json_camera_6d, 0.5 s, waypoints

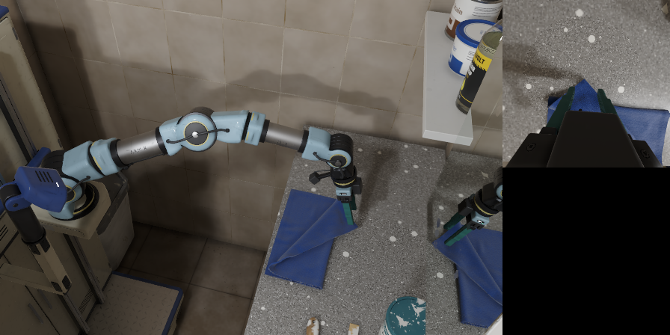R 289 132 1340, 27 72 64, -28 70 -66, 44. Camera 2045, 1 -68 -73
{"arm": {"position": [0.289, 0.132, 1.340], "rotation": [0.921, 0.003, -0.391, -0.282, 0.698, -0.658], "gripper": 0.044}}

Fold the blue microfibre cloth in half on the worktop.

{"arm": {"position": [0.294, 0.163, 1.378], "rotation": [0.922, 0.029, -0.386, -0.296, 0.698, -0.653], "gripper": 0.044}}
